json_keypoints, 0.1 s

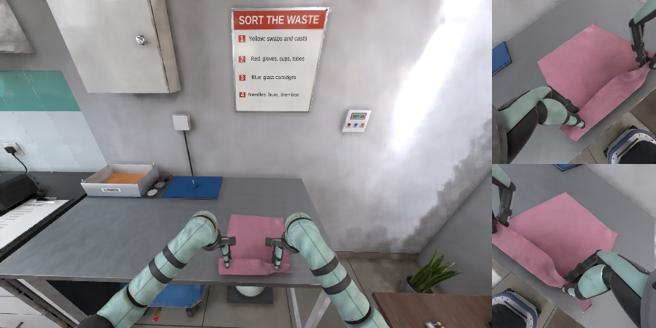R 420 -88 37, -39 21 -89, 91 -2 -41, 1, tips 14 29 105, 19 42 106, 3 43 105. L 422 73 35, -41 -23 -88, -91 6 41, 0, tips 12 -32 106, 19 -45 106, 1 -44 107. Base. Head 1 27. Camera 109 2 599, 87 2 -50, 2 -100 0
{"right": {"points": [467.7, -113.7, 144.8, 411.0, -88.3, 41.6, 429.9, -88.6, 33.2], "thumb": [13.7, 29.4, 105.0], "index": [18.8, 42.4, 105.5], "middle": [2.8, 43.2, 105.0]}, "left": {"points": [471.8, 100.1, 140.4, 413.3, 73.1, 38.7, 431.5, 71.9, 30.5], "thumb": [12.3, -32.5, 105.9], "index": [18.9, -44.5, 106.2], "middle": [1.1, -44.1, 107.3]}, "base": [0.0, 0.0, 0.000], "head": [0.025, 0.473]}

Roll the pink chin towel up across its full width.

{"right": {"points": [469.9, -114.5, 143.0, 411.6, -88.7, 40.8, 429.7, -89.0, 32.3], "thumb": [14.9, 49.1, 97.6], "index": [16.1, 30.3, 100.4], "middle": [3.6, 37.9, 102.3]}, "left": {"points": [473.9, 100.2, 138.7, 413.6, 73.2, 38.0, 431.6, 72.0, 29.5], "thumb": [15.2, -59.9, 96.4], "index": [15.9, -27.5, 98.8], "middle": [4.1, -34.6, 101.6]}, "base": [0.0, -0.2, 0.000], "head": [0.027, 0.474]}
